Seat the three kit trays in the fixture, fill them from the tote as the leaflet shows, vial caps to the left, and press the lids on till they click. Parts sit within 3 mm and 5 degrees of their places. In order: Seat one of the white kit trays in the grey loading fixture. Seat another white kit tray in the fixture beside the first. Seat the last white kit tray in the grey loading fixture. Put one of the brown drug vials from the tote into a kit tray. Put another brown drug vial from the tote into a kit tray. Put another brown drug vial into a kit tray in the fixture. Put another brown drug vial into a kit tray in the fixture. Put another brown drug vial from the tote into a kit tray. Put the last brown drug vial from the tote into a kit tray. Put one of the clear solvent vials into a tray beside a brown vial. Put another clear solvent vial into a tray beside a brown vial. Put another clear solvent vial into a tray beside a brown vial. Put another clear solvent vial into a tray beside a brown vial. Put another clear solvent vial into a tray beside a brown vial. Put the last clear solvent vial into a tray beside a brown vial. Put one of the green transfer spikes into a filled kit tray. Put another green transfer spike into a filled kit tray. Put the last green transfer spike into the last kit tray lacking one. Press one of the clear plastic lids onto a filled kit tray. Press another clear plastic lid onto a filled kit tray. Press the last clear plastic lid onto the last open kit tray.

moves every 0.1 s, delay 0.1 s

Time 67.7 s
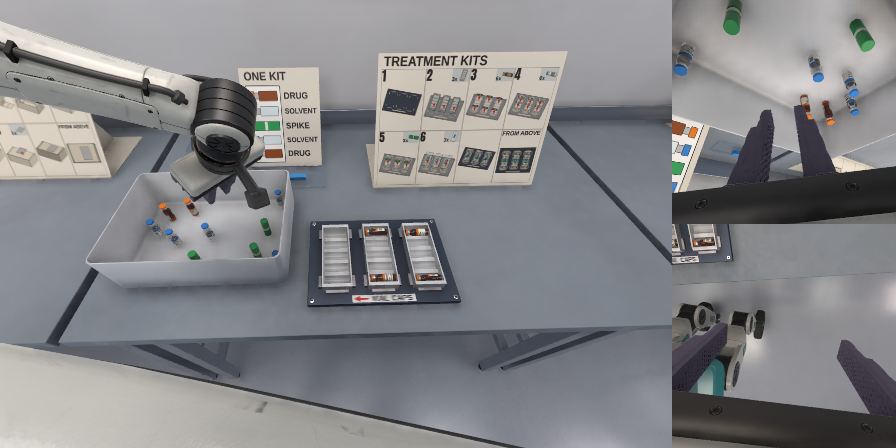C552 R589544271500600500598500482128e631512219 L436595344454579540435501424025e401511301 E510552

L452517516514510515500e471540490
L461519513512508512500e473542488
L475517508508505507500e484531491
L489514504505502504500e493518497
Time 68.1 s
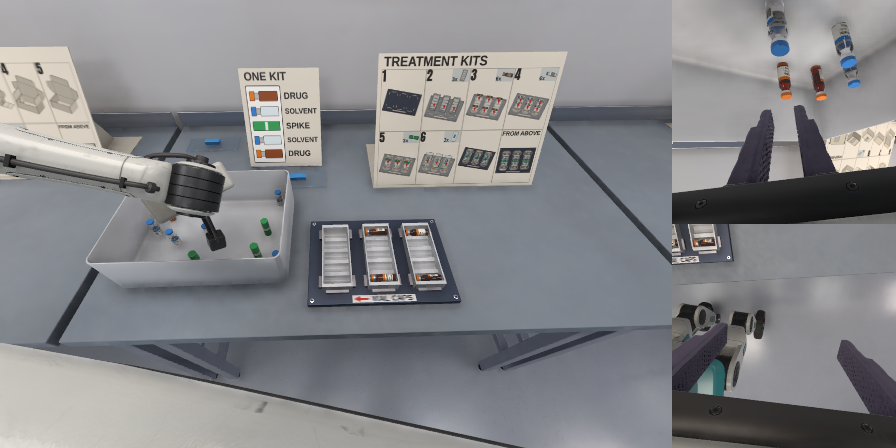C552 R589544271500600500598500482128e631512219 L417603351447560559425499434025e389525296 E510552

L497508501
hold
L500500500
hold
L500501500
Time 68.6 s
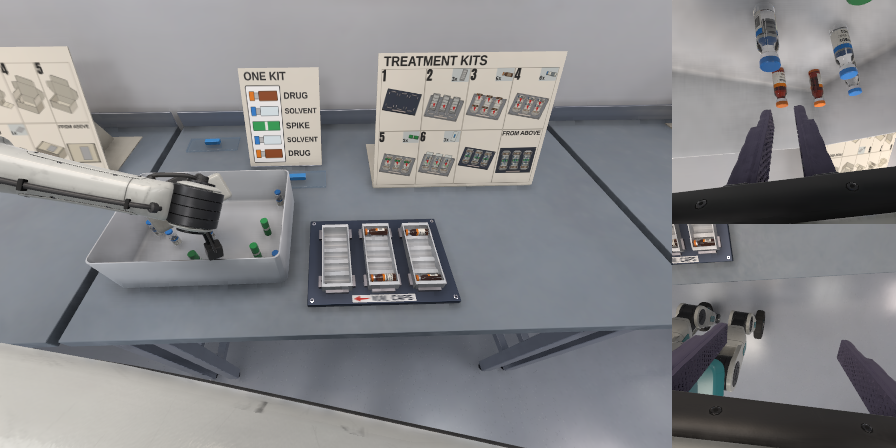C552 R589544271500600500598500482128e631512219 L415605351446557562425500434025e387530295 E510552

L500505500
L500510500
L500517501e502511503
Re500500500 L500521501e501517501
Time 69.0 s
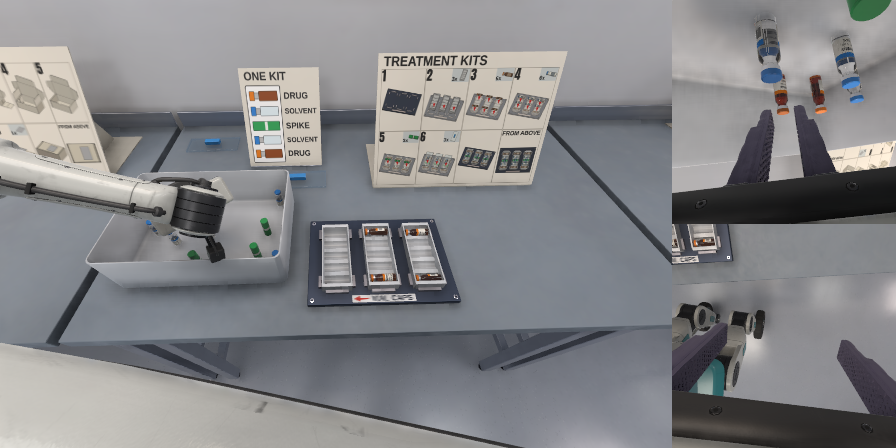C552 R589544271500600500598500482128e631512219 L415607351446557562425500434025e388531296 E510552

L500519500e501515501
L501513500500500500484
L500506500
hold
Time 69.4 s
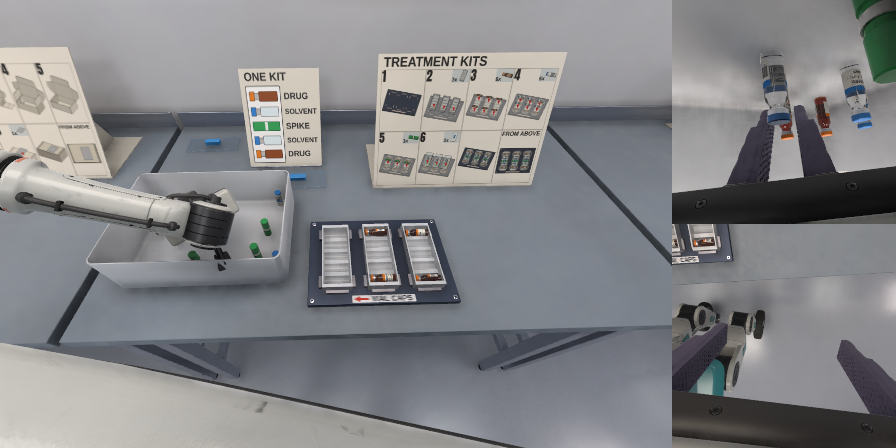C552 R589545271500600500598500482128e631512219 L415616352446557562425500434025e389537297 E510552

hold
hold
hold
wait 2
L500494499
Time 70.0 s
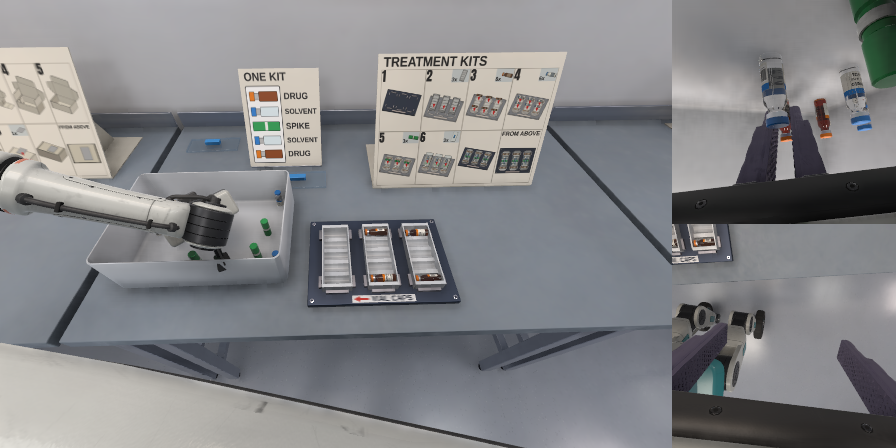C552 R589545271500600500598500482128e631512219 L415616351446557562425500434015e389537297 E510552

L502486498499500499500
L509476495496497496500
L519468491493494493500
L531466485489491490500
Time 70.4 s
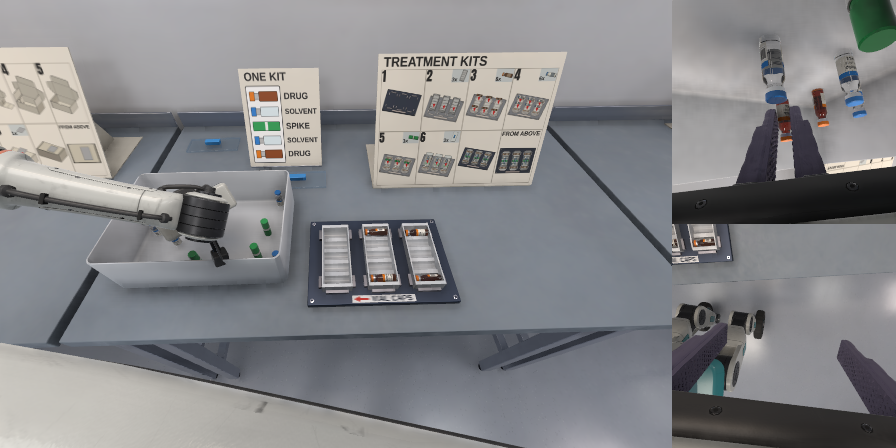C552 R589545271500600500598500482128e631512219 L417610350447560560426501433015e388534296 E510552

L540467479486488486500
L546471476485486482500e517481511
L550475474484485480500e518483511
L552480473485485479500e515489509
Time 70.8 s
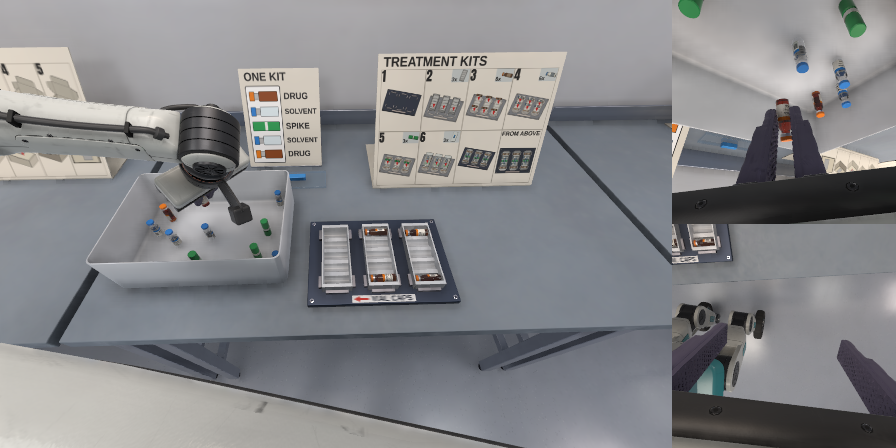C552 R589545271500600500598500482128e631512219 L433596342454580538438501422015e393526299 E510552

L553484473486484477500
L553487472487484476500
L554491472488484475500
L554496472490484474500
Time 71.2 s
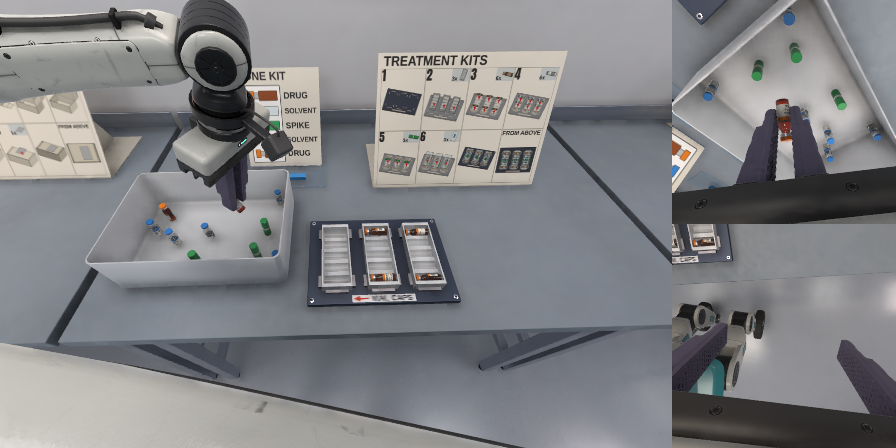C552 R589544271500600500598500482128e631512219 L456587330478597511458501409015e398523302 E510552

L555500472491483473500e491509496
L555506472493483472500
L553512472495484472500
L549522474497485474500
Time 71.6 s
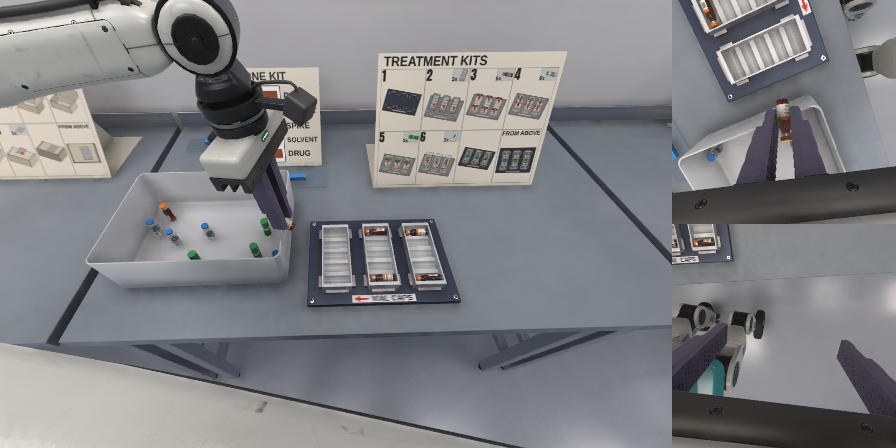C552 R589544271500600500598500482128e631512219 L480587317516599497481501402015e396528302 E510552

L544532478498487477500
L532537484499491483500
L519538490499494489500
L509530495
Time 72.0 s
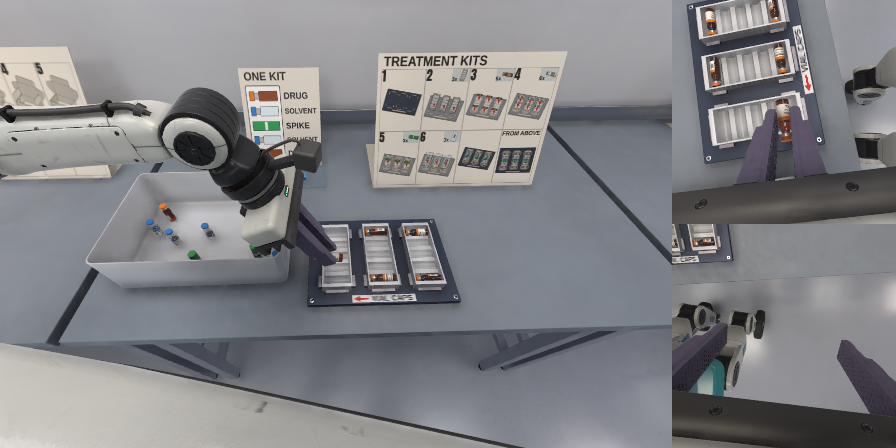C552 R589544271500600500598500482128e631512219 L498599308547588500500500400015e391540299 E510552

L503521498500499498500e498509498
L500510500e499502499
L499503500
hold
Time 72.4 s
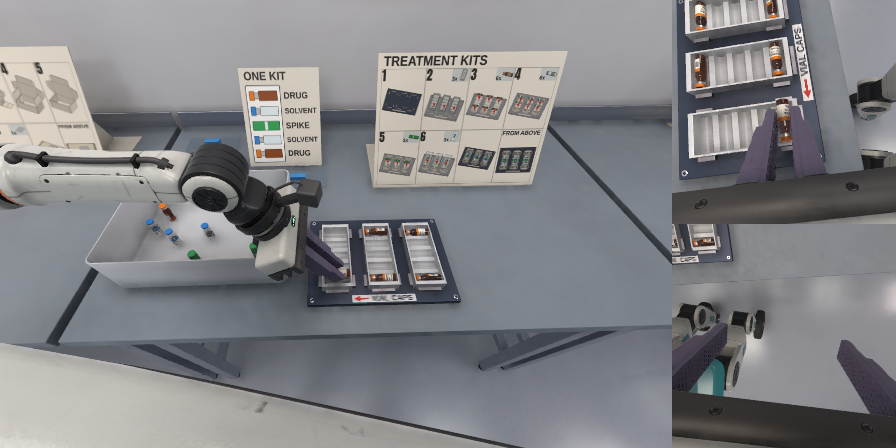C552 R589544271500600500598500482128e631512219 L500608306551586501502500400015e391545298 E510552

hold
L501505500
L501509500
L500509500
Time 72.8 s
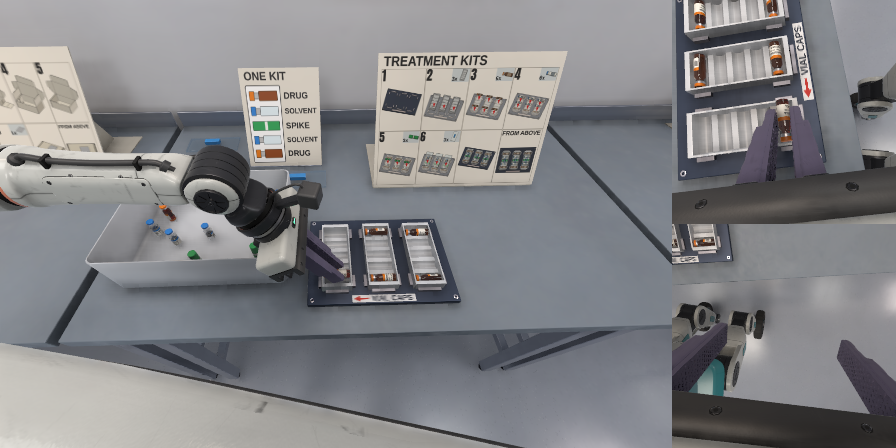C552 R589544271500600500598500482128e631512219 L500610306551586501502500400015e391545298 E510552

L500506500500500499514
L500503500500500499506
hold
hold
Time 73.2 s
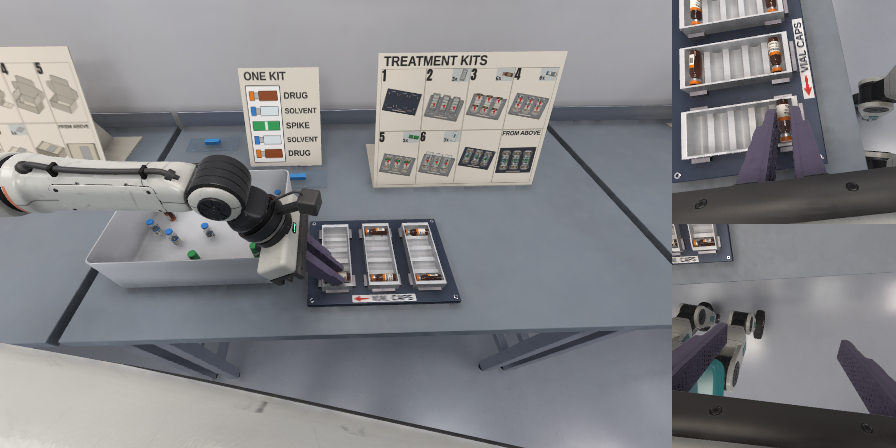C552 R589544271500600500598500482128e631512219 L500612306552585501502500400015e391547297 E510552

hold
hold
hold
hold
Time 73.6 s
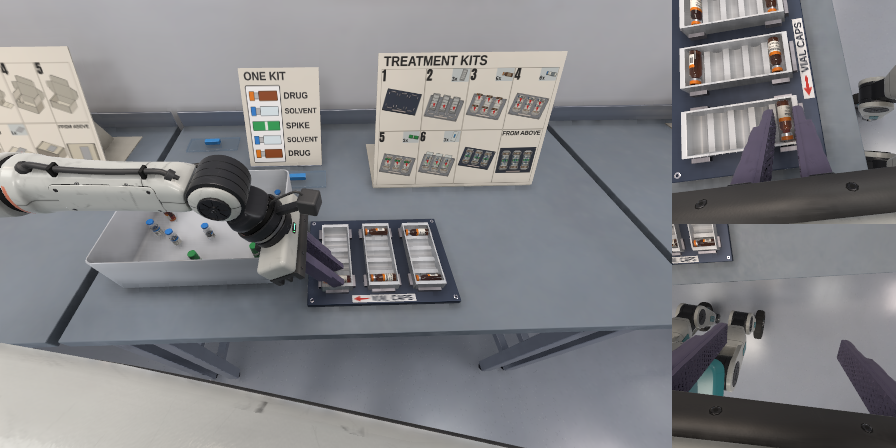C552 R589544271500600500598500482128e631512219 L500612306552585501502500400021e391547297 E510552

L500493501
L499485501500500501500
L493474503500500504500
L484466506500501507500
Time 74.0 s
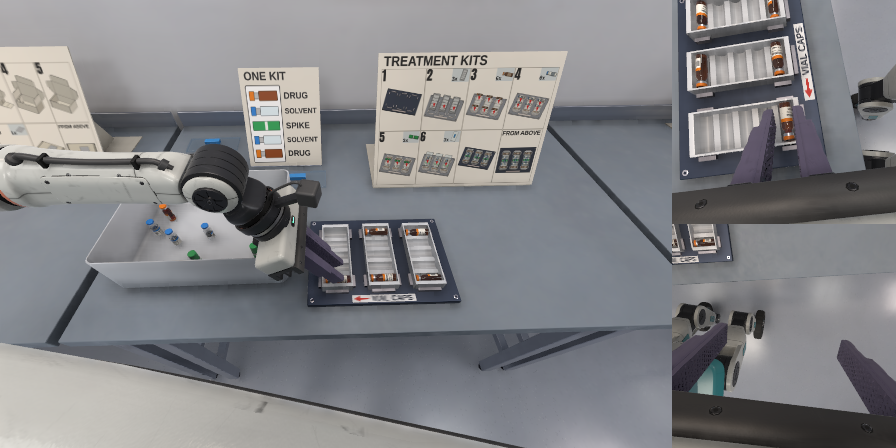C552 R589544271500600500598500482128e631512219 L500608307551586501502500400021e391545297 E510552

L469466513500504514500
Re500500500 L456470518500505520500e503470503
L450477521500506523500e505472504
L446484523500506525504e508476505
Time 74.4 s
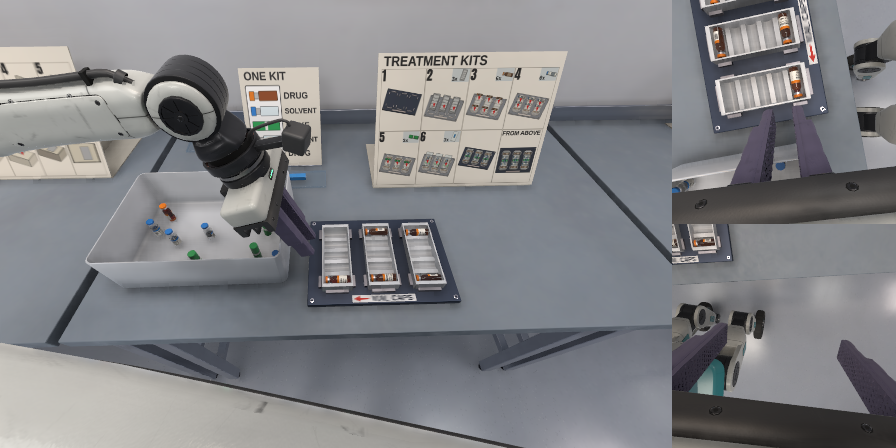C552 R589544271500600500598500482128e631512219 L485593313530595500497501400021e390534298 E510552

L443490524501506526500
L442494524502506526500
L442497524503506526500
L442500524504506527500
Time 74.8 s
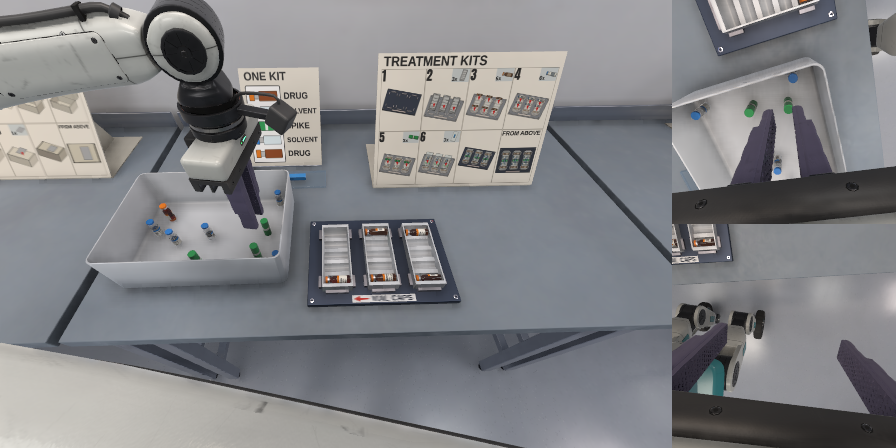C552 R589544271500600500598500482128e631512219 L460589323494600501488500401024e393526299 E510552

L442503525504506527500e507488503
L443505525505506526500e508479501
L443508524506506526500e505482500
L442510524506506526500e503495501
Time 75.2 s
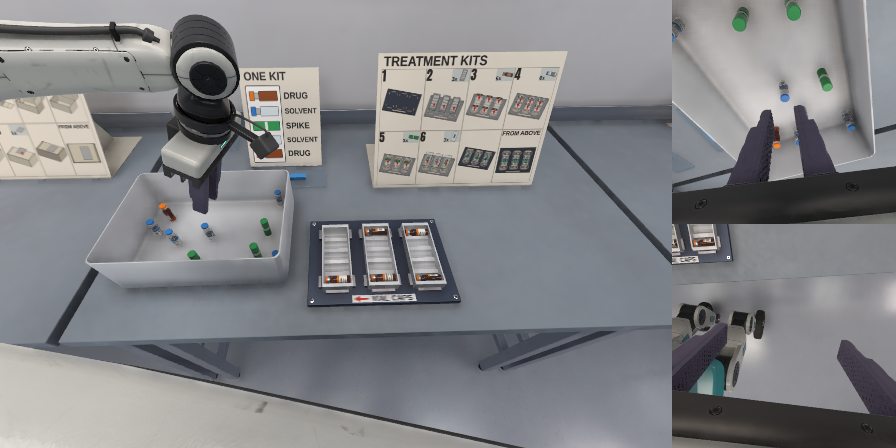C552 R589544271500600500598500482128e631512219 L435591334457590509479500402025e395521300 E510552

L443514524506506525500e501505502
L446518524507506524500e501510503
L454521520507505521500
L464524515505505516500
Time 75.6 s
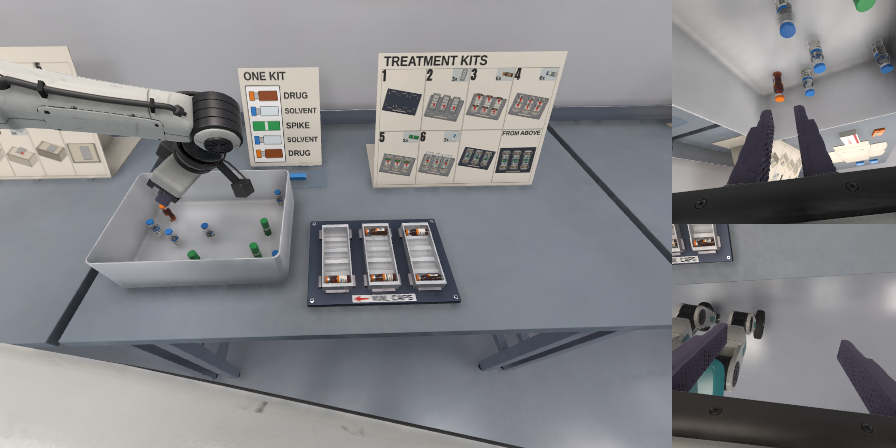C552 R589544271500600500598500482128e631512219 L414596343432571520472500404025e396521300 E510552

L478521510503503510500e502517504
L490516505502502505500
L496509501
hold
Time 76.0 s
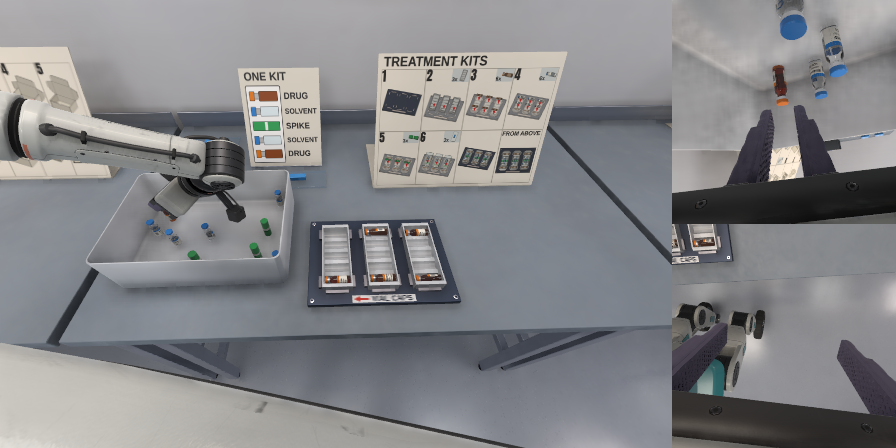C552 R589544271500600500598500482128e631512219 L404605348423558526468500405025e397528302 E510552

hold
hold
L500505501
L501511501
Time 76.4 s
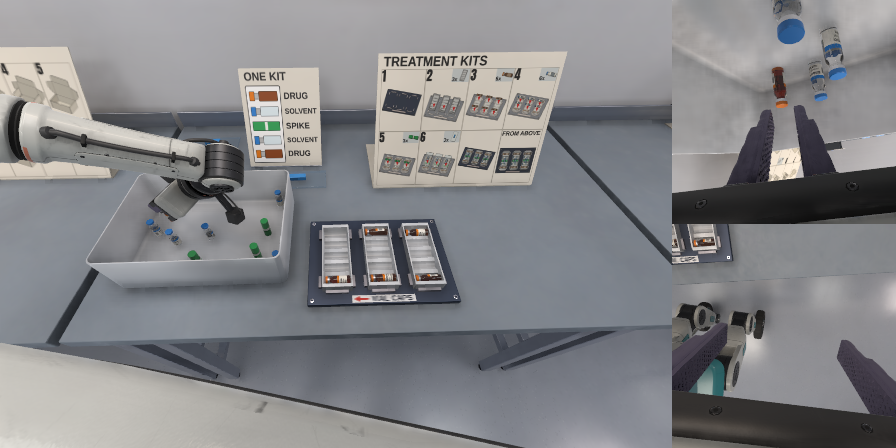C552 R589544271500600500598500482128e631512219 L403606348423557527467500406025e397528302 E510552

L501517500
L500521501
L500519501
L500513500500500500484
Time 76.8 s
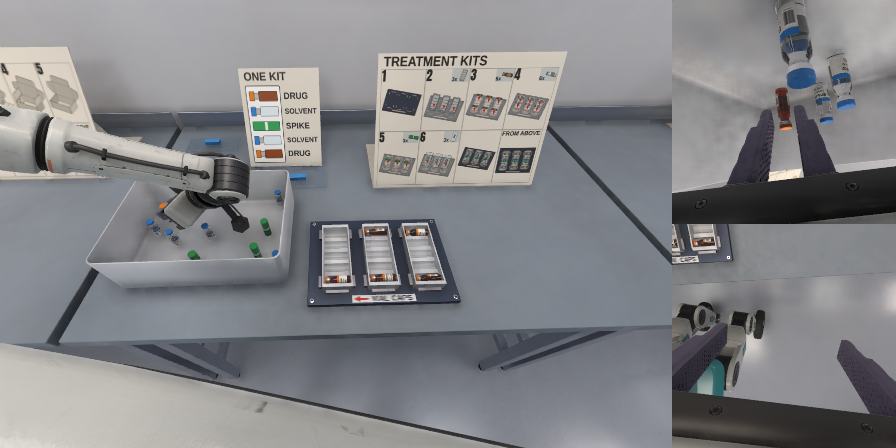C552 R589544271500600500598500482128e631512219 L403613348422557527467500405025e398532304 E510552

L500506499
hold
hold
hold
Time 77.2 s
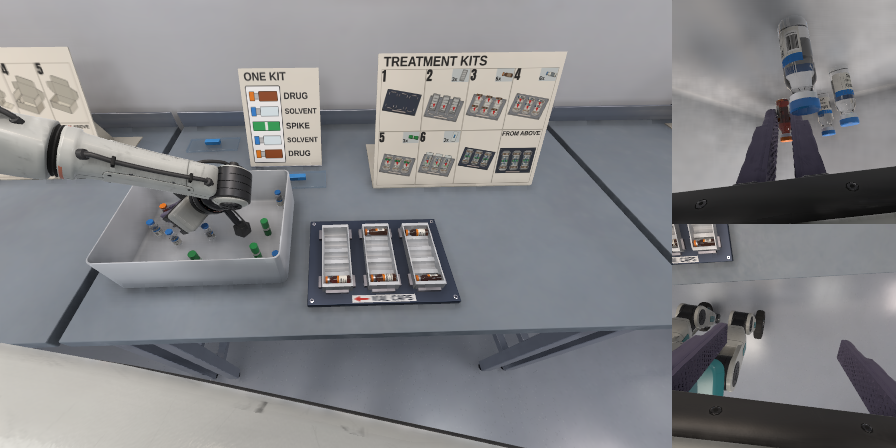C552 R589544271500600500598500482128e631512219 L403616348422557527467500405015e399534304 E510552

hold
L500500500500500500494
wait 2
L502494500500500499500
L505487499499499498500
L515479497498498493500
L528474496496497488500
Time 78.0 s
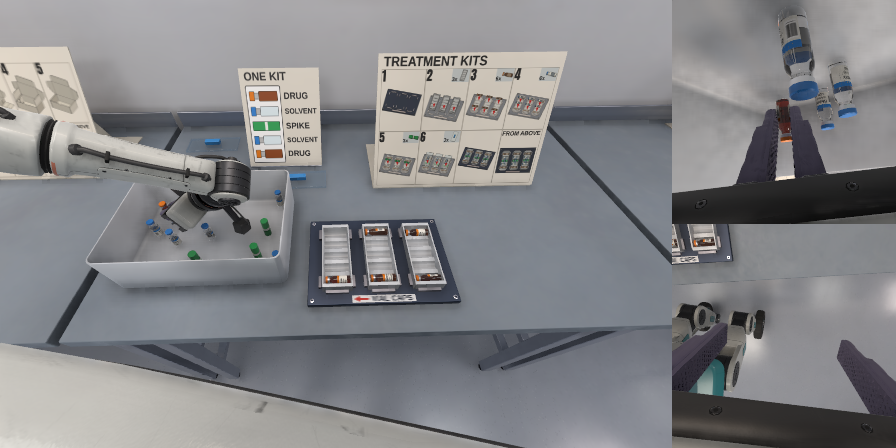C552 R589544271500600500598500482128e631512219 L404613348423559526468500405014e399533304 E510552

L540472494494496482500
L549473493493494478500e500482498
L554474492493494476500e502484499
L556476492494494474500e502488499
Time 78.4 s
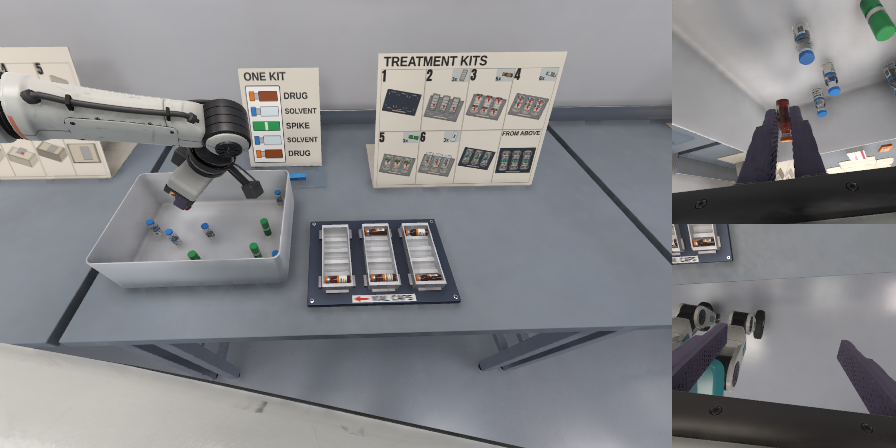C552 R589544271500600500598500482128e631512219 L421601345440578517473500404014e397525302 E510552

L557479492494494473500
L557482492495493473500
L559485492495493473500
L560488492496494472500e496503498
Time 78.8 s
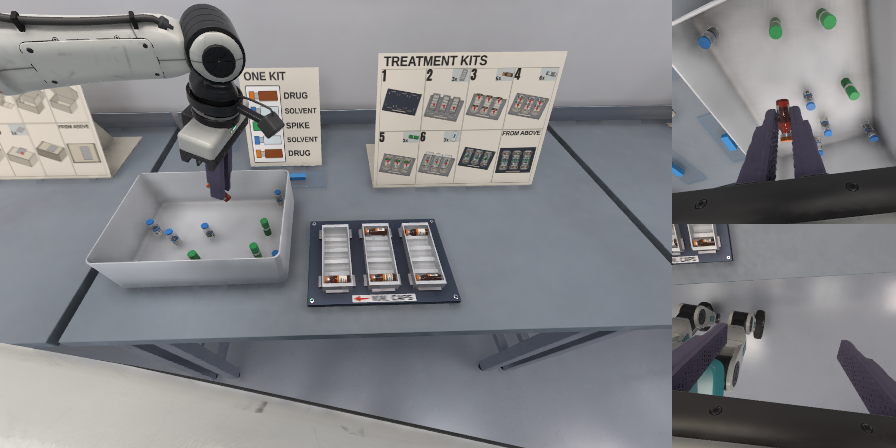C552 R589544271500600500598500482128e631512219 L445591341473596505483500402014e398522302 E510552

L560491492497494471500e495507498
L560494491497493471500e494511498
L560501491497493471500e492516497
L559508492499494471500
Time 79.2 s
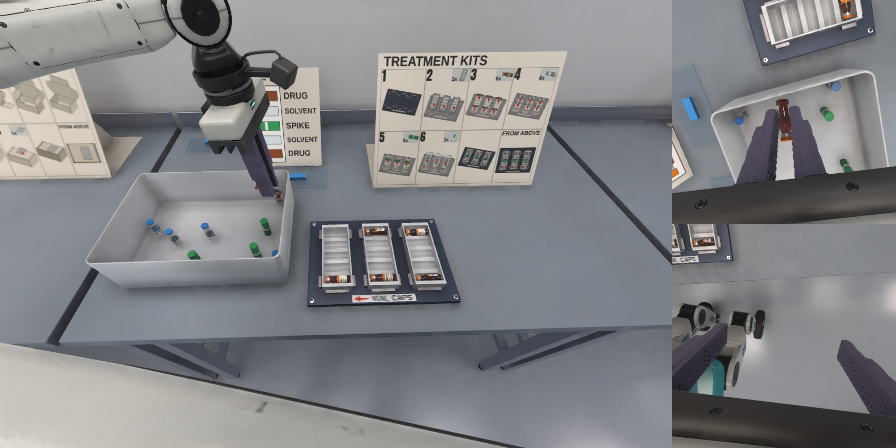C552 R589544271500600500598500482128e631512219 L472587337515599499492500400014e396524301 E510552

L555520493500494473500
L547531493500494477500
L531540495500496484500
L516541498500498491500e499521498
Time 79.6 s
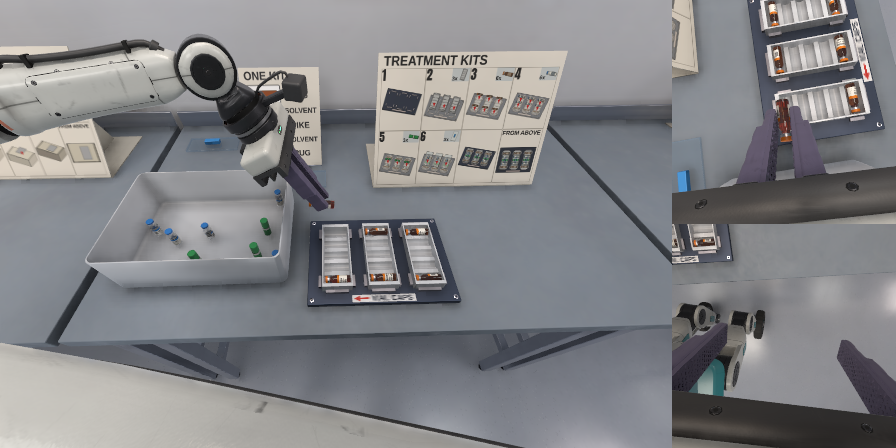C552 R589544271500600500598500482128e631512219 L495594334551586501501500400014e394535300 E510552

L506533499e500512499
L501521500e502510500
L499510500e501505500
L500503500
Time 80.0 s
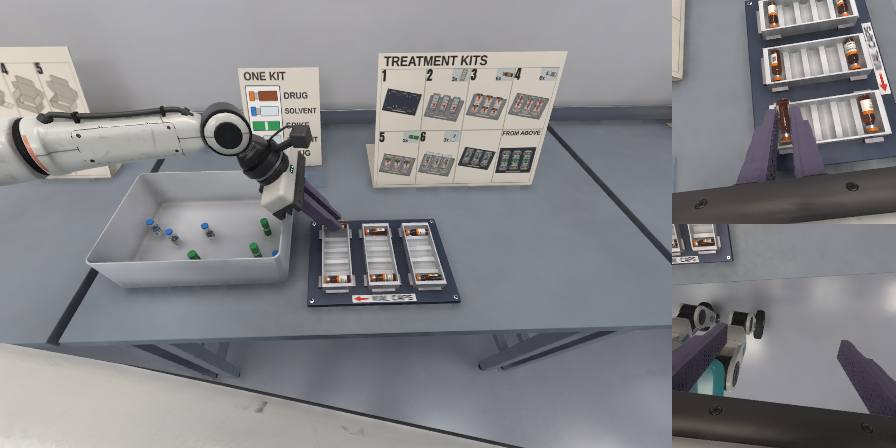C552 R589544271500600500598500482128e631512219 L500608333557582501503500400014e394543300 E510552

hold
hold
L500505499
L500508499500500499500
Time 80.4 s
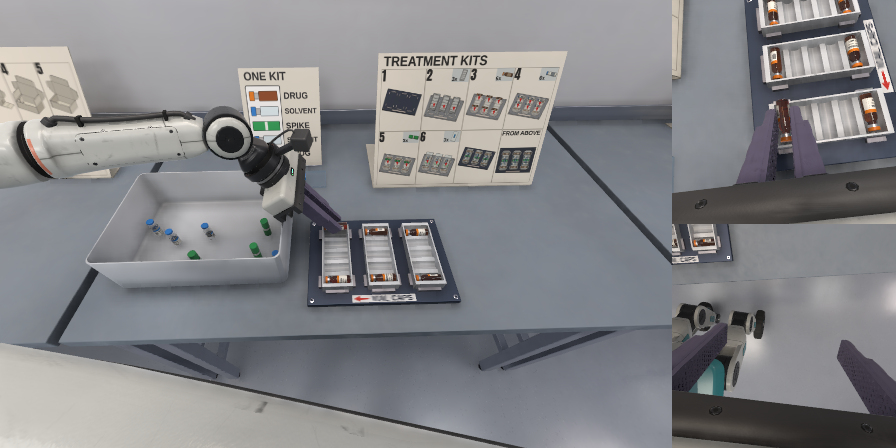C552 R589544271500600500598500482128e631512219 L500609333557582502503500400014e394543300 E510552

L500508500
L499506501500500500515
L500503500500500500507
hold
